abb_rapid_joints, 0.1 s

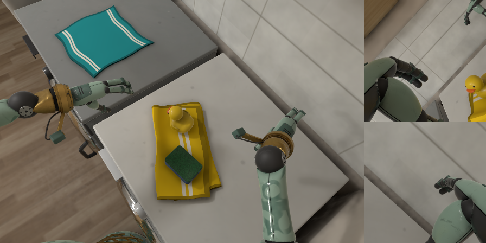R joints 146 64 45 82 70 60 -120, 494 -438 132, 33 -9 -94, 72 -61 31, 81, tips 13 -31 89, 18 110 90, 4 111 91. L joints 133 30 59 90 -32 -14 -23, 486 -19 171, 33 -46 -82, -49 66 -57, 68, tips 13 1 104, 18 -80 105, 3 -80 105. Torso joints 549. Camera 191 -200 710, 44 2 -90, 15 -99 6
T_ROB_R: MoveAbsJ [146.3,64.3,44.7,82.0,69.6,60.3,-120.4], vmax, fine, tool0;
T_ROB_R: g_MoveTo 80.6;
T_ROB_R: Set_thumb [13.1,-31.1,89.0];
T_ROB_R: Set_index [17.9,110.1,89.6];
T_ROB_R: Set_middle [3.6,110.8,91.1];
T_ROB_L: MoveAbsJ [132.6,29.6,58.9,90.1,-32.1,-13.8,-22.7], vmax, fine, tool0;
T_ROB_L: g_MoveTo 68.3;
T_ROB_L: Set_thumb [13.1,1.4,104.3];
T_ROB_L: Set_index [18.0,-79.6,105.2];
T_ROB_L: Set_middle [3.2,-79.6,104.9];
Set_torso [548.7];

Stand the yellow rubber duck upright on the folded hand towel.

Stop;
